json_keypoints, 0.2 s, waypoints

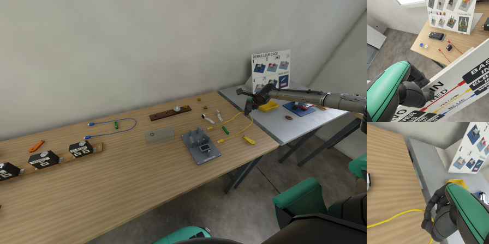R 509 -602 60, 1 1 -100, 74 -67 0, 0, tips 17 39 107, 19 51 108, 7 45 63, -10 43 56, -22 42 51. L 105 623 380, -7 -14 -99, -45 -88 15, 0, tips 14 -39 124, 19 -52 125, 3 -53 124, -13 -51 122, -27 -54 109. Base. Camera 110 -32 536, 66 -29 -69, -38 -93 3
{"right": {"points": [508.5, -602.6, 180.1, 502.0, -595.2, 60.1, 516.9, -608.6, 60.1], "thumb": [17.3, 38.8, 107.0], "index": [19.1, 51.5, 108.1], "middle": [6.6, 45.0, 62.7], "ring": [-10.4, 42.9, 55.7], "little": [-21.8, 41.9, 50.8]}, "left": {"points": [112.8, 639.2, 499.0, 100.1, 614.2, 381.9, 109.1, 631.8, 378.9], "thumb": [14.2, -39.2, 124.4], "index": [19.1, -52.0, 125.4], "middle": [3.4, -52.5, 124.2], "ring": [-12.9, -51.4, 121.9], "little": [-27.2, -53.8, 108.8]}, "base": [0.0, 0.0, 0.000]}

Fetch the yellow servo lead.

{"right": {"points": [506.4, -593.7, 195.7, 499.7, -586.1, 75.7, 514.9, -599.9, 75.7], "thumb": [18.3, 45.6, 103.1], "index": [20.1, 45.2, 104.4], "middle": [6.5, 43.9, 64.0], "ring": [-10.6, 42.6, 55.8], "little": [-21.2, 41.2, 51.0]}, "left": {"points": [113.3, 638.7, 499.9, 99.8, 614.1, 382.8, 108.9, 631.6, 379.8], "thumb": [16.6, -58.1, 117.2], "index": [19.5, -37.6, 119.3], "middle": [3.7, -50.5, 123.2], "ring": [-12.3, -49.1, 120.5], "little": [-27.2, -53.7, 108.8]}, "base": [0.0, -0.1, 0.000]}
